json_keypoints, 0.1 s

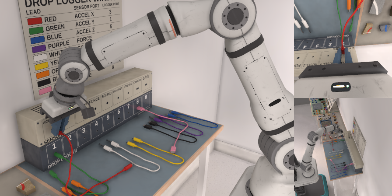R 593 334 951, 43 1 -90, -1 100 0, 10. Camera -14 752 1340, 54 -75 -39, -81 -58 0
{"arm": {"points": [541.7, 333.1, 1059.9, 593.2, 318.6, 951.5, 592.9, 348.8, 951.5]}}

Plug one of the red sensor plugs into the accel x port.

{"arm": {"points": [545.1, 333.3, 1060.1, 596.9, 323.8, 951.8, 596.7, 344.0, 951.8]}}
